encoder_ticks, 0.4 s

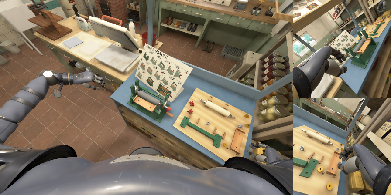R joints -40 -1 61 115 67 -46 -27, 203 -540 135, 36 1 -93, 77 -57 29, 12, tips 16 35 122, 23 62 124, 6 62 124, -10 40 64, -21 39 58. L joints 9 62 -15 95 121 -58 -73, 480 301 250, 18 -40 -90, -37 82 -43, 20, tips 15 -30 125, 24 -64 126, 7 -64 126, -10 -40 66, -22 -39 59. Torso joints 910. Base. Camera 118 4 746, 52 3 -85, 6 -100 0
1598,2042,2740,3354,2806,1530,1744,12,16,35,122,23,62,124,6,62,124,-10,40,64,-21,39,58,2154,2757,1880,3132,3421,1386,1216,20,15,-30,125,24,-64,126,7,-64,126,-10,-40,66,-22,-39,59,910,0,0,2048

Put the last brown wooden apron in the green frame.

1627,2036,2694,3239,2856,1601,1617,22,15,28,124,24,65,125,6,65,125,-10,41,66,-21,39,60,2154,2757,1880,3132,3421,1385,1215,20,15,-29,125,24,-64,126,7,-65,126,-10,-40,65,-21,-39,59,910,0,0,2048
